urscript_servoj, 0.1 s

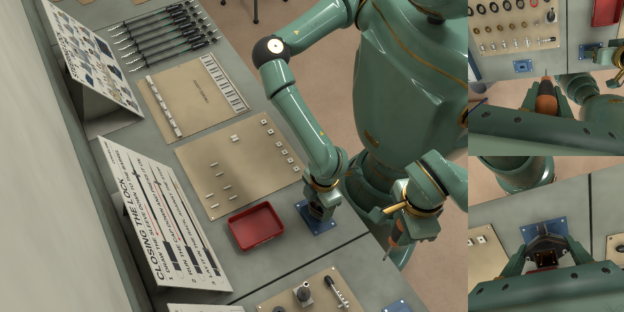R joints 99 -6 -112 90 -113 81 -106, 384 89 855, 1 0 -100, 2 100 0, 74. L joints 142 71 -115 129 149 -116 74, 358 309 1081, 0 0 -100, -34 -94 0, 29. Torso joints 303. Base. Camera 793 515 1919, -22 -52 -82, -89 45 -5
servoj([1.7196, -0.1118, -1.9547, 1.5636, -1.9783, 1.4051, -1.8479]) # right
rq_move(83) # right
servoj([2.4727, 1.2478, -2.0114, 2.2544, 2.5953, -2.0206, 1.2924]) # left
rq_move(188) # left
set_torso([0.303])
set_base([0.000, 0.000, 0.0000])

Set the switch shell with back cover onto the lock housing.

servoj([1.7190, -0.1101, -1.9556, 1.5652, -1.9787, 1.4042, -1.8474]) # right
rq_move(34) # right
servoj([2.4734, 1.2475, -2.0113, 2.2542, 2.5963, -2.0211, 1.2928]) # left
rq_move(255) # left
set_base([0.000, 0.000, -0.0001])
